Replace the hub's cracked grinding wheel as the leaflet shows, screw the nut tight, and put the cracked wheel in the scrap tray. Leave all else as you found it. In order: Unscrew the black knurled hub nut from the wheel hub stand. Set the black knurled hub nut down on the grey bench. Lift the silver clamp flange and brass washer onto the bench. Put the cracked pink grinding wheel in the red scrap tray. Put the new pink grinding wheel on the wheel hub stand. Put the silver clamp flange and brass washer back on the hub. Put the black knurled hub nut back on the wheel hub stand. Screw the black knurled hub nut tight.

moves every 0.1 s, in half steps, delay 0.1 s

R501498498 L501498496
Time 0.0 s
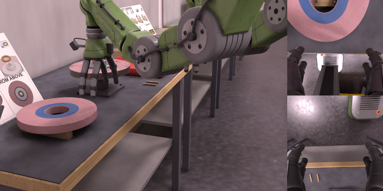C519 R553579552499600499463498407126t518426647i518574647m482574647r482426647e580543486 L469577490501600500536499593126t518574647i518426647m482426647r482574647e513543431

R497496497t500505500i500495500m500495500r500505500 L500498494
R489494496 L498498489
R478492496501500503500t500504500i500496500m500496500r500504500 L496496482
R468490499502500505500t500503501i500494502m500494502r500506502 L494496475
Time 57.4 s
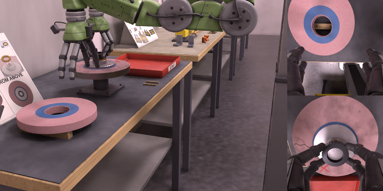C519 R457573582499600501406499535039t519473646i518528646m482529646r482472646e531533580 L453566500501600501536499593126t518574647i518426647m482426647r482574647e528525491

Rt499521493i500469488m500467488r500532488
Rt499520493i500470489m500469488r500530489
Rt499519494i500472490m500470489r500528490
R504494499500492500500t499518494m500471490
R504492499500482500500i500473491
R504492499499472502500r500527491
R504490499499462502500
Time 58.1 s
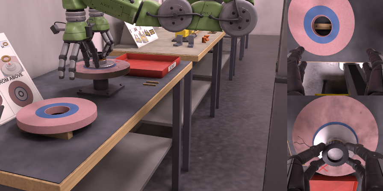C519 R457573582499600501404499529040t519473646i518528646m482529646r482471646e531533580 L453566501501600501536499593126t518574647i518426647m482426647r482574647e528525491

R504490499500448500500
R504492499500438500500
R504492499500426500500
R504492499500416500500m500472491
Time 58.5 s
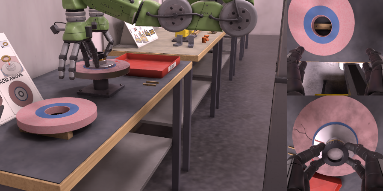C519 R457572582499600500401499485040t519473646i518529646m482529646r482471646e531533580 L453566501501600501536499593126t518574647i518426647m482426647r482574647e528525491

R504492499500410500500
R504492499500408500500
R503492499500410500500t499518494i500474491m500472490
R503494499500410500500
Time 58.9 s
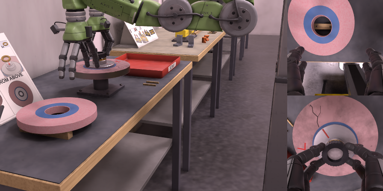C519 R457572582499600499432499427040t519473646i518528646m482529646r482471646e532532580 L453566501501600501536499593126t518574647i518426647m482426647r482574647e528525491

R503494499500410500500
R503494499500410500500
R503492499500410500500
R503494499500410500500
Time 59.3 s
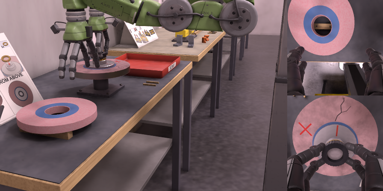C519 R458572582500600499493499400040t519472646i518528646m482529646r482471646e532530580 L453566501501600501537499593126t518574647i518426647m482426647r482574647e528525491

R503494499500410500500
R503492497500410500500
R503494497500410500500
R503494497500408500500
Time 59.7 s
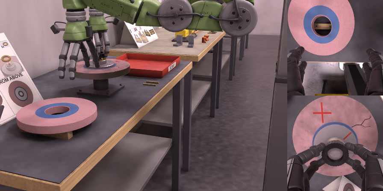C519 R458572583501600499556499417040t519472646i518528646m482529646r482471646e533528580 L453566501501600501536499593126t518574647i518426647m482426647r482574647e528525491

R503492497500408500500
R503494497500410500500
R503494497500410500500
R505492498500408500500
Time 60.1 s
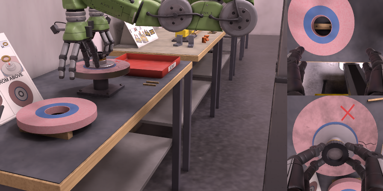C519 R458572583501600499593498464040t519472646i518528646m482529646r482471646e533526580 L453566501501600501536499593126t518574647i518426647m482426647r482574647e528525491

R505492498500410500500
R505494498500410500500
R505494498500410500500
R505494498500410500500
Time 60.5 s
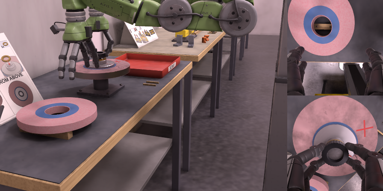C519 R458572584501600501592498538040t519472646i518528646m482529646r482471646e534523580 L453566501501600501536499593126t518574647i518426647m482426647r482574647e528525491

R505494498500410500500
R505494498500410500500
R505494498500416500500
R505494498500426500500
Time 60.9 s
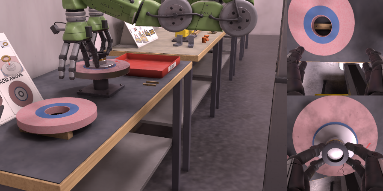C519 R457572584501600501555498584040t519472646i518529646m482529646r482471646e534520580 L453566501501600501536499593126t518574647i518426647m482426647r482574647e528525491

R507494498500440500500
R507494498500450500500
R505494498500462500500
R507494498500472500500
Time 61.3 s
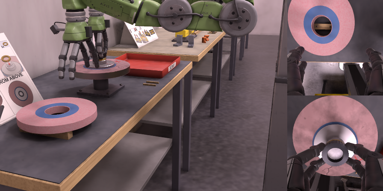C519 R457572583500600502507498600040t519473646i518529646m482529646r482471646e535518580 L453566501501600501536499593126t518574647i518426647m482426647r482574647e528525491

R506494500500484500500
Rt499517495i501474491m501473491r501526491
hold
hold
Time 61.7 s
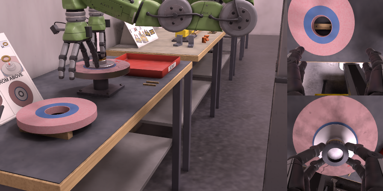C519 R457572583500600502497498600040t519472646i518529646m482529646r482471646e535517580 L453566501501600501536499593126t518574647i518426647m482426647r482574647e528525491

R504498499500500500500t499511498i500484496m500483496r500516496
Rt500502500i500497500m500497500r500503500
Rt500499500i500501500m500501500r500499500
Rt500499500i500501500m500501500r500499500
Rt500498499i500501499m500501499r500498499
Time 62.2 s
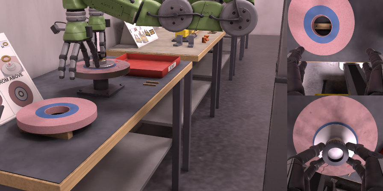C519 R457572583500600502496498600045t519471647i518531647m482532647r482469647e534517580 L453566500501600501536499593126t518574647i518426647m482426647r482574647e528525491

R506498502t500498500i500501500m500501500r500498500
Rt500493500i500506500m500506500r500493500
Ri500507500m500506500r500494500
Ri500505500m500504500r500496500
Rt499498500i500502500m500501500
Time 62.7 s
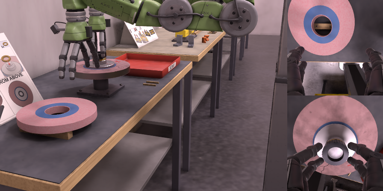C519 R457572583500600502496498600055t519465646i518536646m482537647r482464646e535517580 L453566500501600501536499593126t518574647i518426647m482426647r482574647e528525491

R502500501500504500500
R502498501500516500500
R504498499500528500500
R506498500500540500500
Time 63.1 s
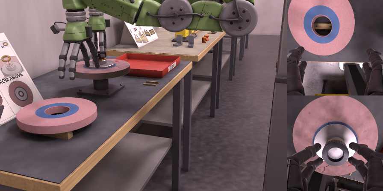C519 R457572583500600502505498600059t518463646i518538646m482538647r482463646e534518580 L453566500501600501536499593126t518574647i518426647m482426647r482574647e528525491

R504498499500552500500
R502498501499566502500
R504500501500578500500
R504500501500592500500
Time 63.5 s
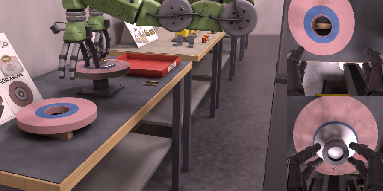C519 R457572583501600501546499589059t518463646i518538646m482538647r482463646e534520580 L453566500501600501536499593126t518574647i518426647m482426647r482574647e528525491

R502498501500600500500
R504498501500602500500
R504498501500604500500
R504498501500604500500
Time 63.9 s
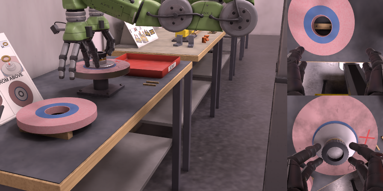C519 R458572583502600500590498543059t518463646i518538646m482538647r482463646e534523580 L453566500501600501536499593126t518574647i518426647m482426647r482574647e528525491

R504498501500604500500
R503498499500604500500
R502498501500604500500
R504498501500604500500
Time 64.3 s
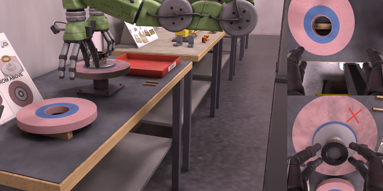C519 R458572583501600499590498457059t518463646i518538646m482538647r482463646e533527580 L453566500500600501536499593126t518574647i518426647m482426647r482574647e528525491

R504498501500604500500
R504498499500604500500
R504498501500604500500
R504498501500604500500
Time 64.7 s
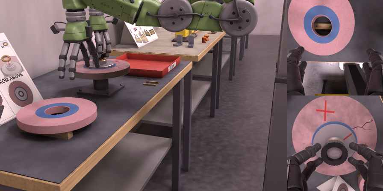C519 R458572582500600499534499406059t518463646i518538646m482538647r482463646e532529580 L453566500501600501536499593126t518574647i518426647m482426647r482574647e528525491

R504498501500604500500
R503498499500604500500
R504498501500604500500
R504498501500604500500
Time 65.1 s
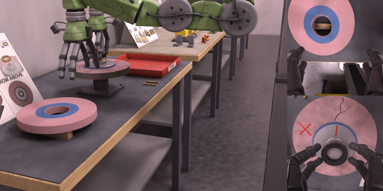C519 R458572582499600499466499406059t518463646i518538646m482538647r482463646e532531580 L453566500501600501536499593126t518574647i518426647m482426647r482574647e528525491

R503498503500604500500
R504498501500604500500
R504498501499600502500
R504498499499590502500
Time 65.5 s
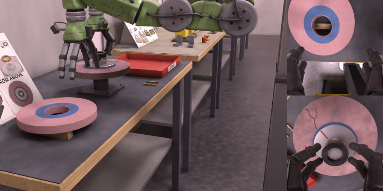C519 R457572582499600500406499466059t518463646i518538646m482538647r482463646e531533580 L453566500501600501536499593126t518574647i518426647m482426647r482574647e528525491

R504496501500578500500
R504496501500564500500
R504500501500552500500
R504498501500538500500
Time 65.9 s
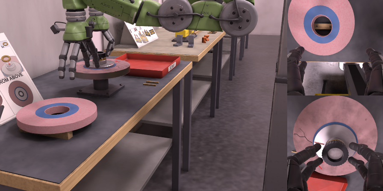C519 R457572582499600501401499516059t518463646i518538646m482538647r482463646e531533580 L453566500501600501536499593126t518574647i518426647m482426647r482574647e528525491

R504498501500524500500
R504498501499512502500
hold
hold
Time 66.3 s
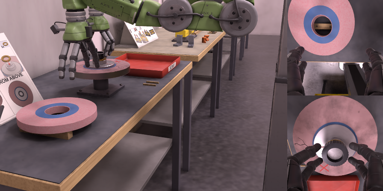C519 R456572582498600501407498536059t518463646i518538646m482538647r482463646e531533581 L453566500501600501536499593126t518574647i518426647m482426647r482574647e528525491

R504498499500498500500t500504500i500496500m500495500r500504500
Rt500510500i500490500m500490500r500510500
Rt500503500i500496500m500496500r500504500
Rt500512497i500482496m500482496r500518496
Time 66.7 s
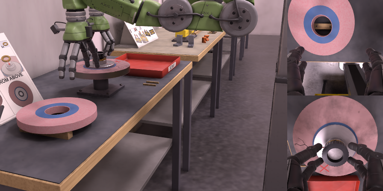C519 R456572582498600501406498535047t518469647i518532647m482532647r482468646e531533580 L453566500501600501536499593126t518574647i518426647m482426647r482574647e528525491

Rt500522493i500468489m500467488r500533489
Rt500530488i500458480m500455479r500544479
Rt500527489i500461482m500459481r500541481
Rt500524491i500465485m500462484r500538484
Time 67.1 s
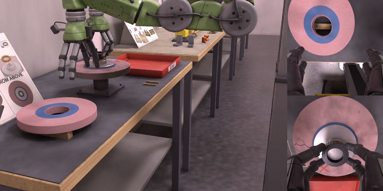C519 R456572582499600501406498535039t519473645i518528646m482530646r482471646e531534580 L453566500501600501536499593126t518574647i518426647m482426647r482574647e528525491

Rt500521492i500467487m500465486r500535486
Rt500520493i500469488m500466487r500534487
Rt499519493i500470488m500467487r500533487
R504494501500496500500t499519494i500471489m500468488r500532488
R504492501500488500500t499518494m500469488
R504490501500478500500
R504490501500466500500
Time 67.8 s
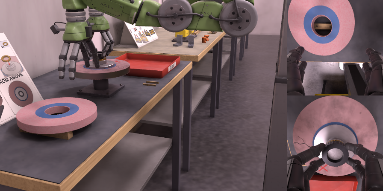C519 R457572582499600501404499527039t519473645i518528646m482530646r482471646e531533580 L453566500501600501536499593126t518574647i518426647m482426647r482574647e528525491

R504490501499454502500
R504490501499442502500
R504490501500432500500i500472490r500531488
R504492501500422500500m500469489
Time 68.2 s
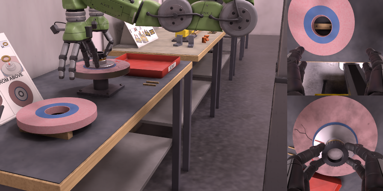C519 R457572582499600500401499485039t519473646i518528646m482530646r482471646e531533580 L453566500501600501536499593126t518574647i518426647m482426647r482574647e528525491

R504492501499414502500
R504492501500410500500
R502492501500408500500
R502494501500410500500
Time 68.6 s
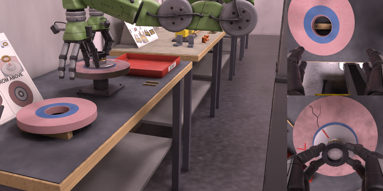C519 R457572582499600499425499433039t519473646i518528646m482530646r482471646e531532581 L453566500501600501536499593126t518574647i518426647m482426647r482574647e528525491

R502494501499410502500
R502492501499410502500
R502494501500410500500
R503494499500410500500
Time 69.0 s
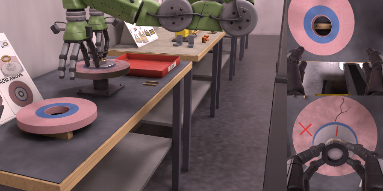C519 R458572582500600498484498401039t519473646i518528646m482530646r482471646e532531581 L453566501501600501537499593126t518574647i518426647m482426647r482574647e528525491

R503492499500408500500
R503492499500408500500
R503494499499410502500
R503494497499410502500
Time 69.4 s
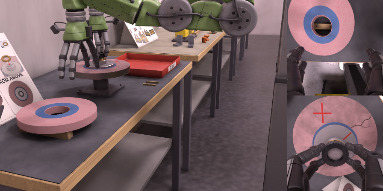C519 R458572583501600499557498418039t519473646i518528646m482530646r482471646e532528581 L453566501501600501537499593126t518574647i518426647m482426647r482574647e528525491

R503492497500408500500
R503492497500408500500
R503494497500410500500t500518494i501473490m501470489r501531489
R503494497500410500500
